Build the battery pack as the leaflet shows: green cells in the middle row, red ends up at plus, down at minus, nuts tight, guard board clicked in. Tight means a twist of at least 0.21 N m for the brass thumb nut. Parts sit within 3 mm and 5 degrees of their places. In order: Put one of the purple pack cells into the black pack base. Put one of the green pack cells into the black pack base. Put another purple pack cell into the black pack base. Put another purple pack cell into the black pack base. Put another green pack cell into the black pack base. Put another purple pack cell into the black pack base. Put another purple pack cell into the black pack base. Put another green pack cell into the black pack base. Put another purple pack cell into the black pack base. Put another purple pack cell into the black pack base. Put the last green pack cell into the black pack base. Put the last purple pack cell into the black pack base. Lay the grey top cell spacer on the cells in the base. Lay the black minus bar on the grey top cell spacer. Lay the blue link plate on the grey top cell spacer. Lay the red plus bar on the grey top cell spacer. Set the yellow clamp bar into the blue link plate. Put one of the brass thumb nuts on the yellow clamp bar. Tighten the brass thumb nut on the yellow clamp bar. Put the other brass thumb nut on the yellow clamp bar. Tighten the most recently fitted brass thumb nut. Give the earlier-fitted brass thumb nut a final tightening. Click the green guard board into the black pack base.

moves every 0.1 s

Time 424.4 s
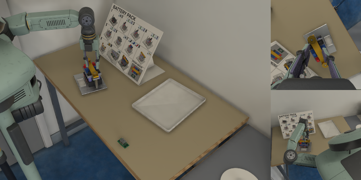C541 R449697521500600500400500495038e361640501

R504499490499452500500e501499501
R504500490500452500500e501501501
R504500491500452500500e501501501
R504500491500455500500e502494498
R504500492500458500500e502486495
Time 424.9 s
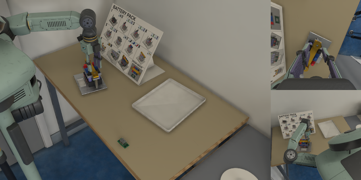C541 R451697516500600500440500420038e362640501

R503500494500469500500
R501501496500480500500
R500503498500491500500
R500505499500497500500
hold
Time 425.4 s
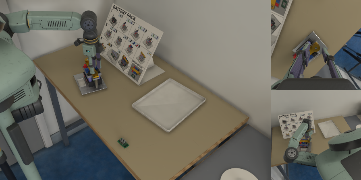C541 R452698514500600500469500405038e363636500

hold
hold
R500502501
R500505501
R500508500
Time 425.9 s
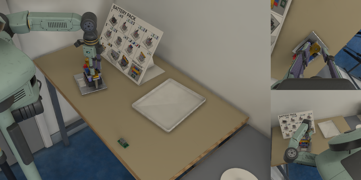C541 R452699514500600500469500405038e363636500

R500509500
R500508500
R500506500500500500462
hold
hold
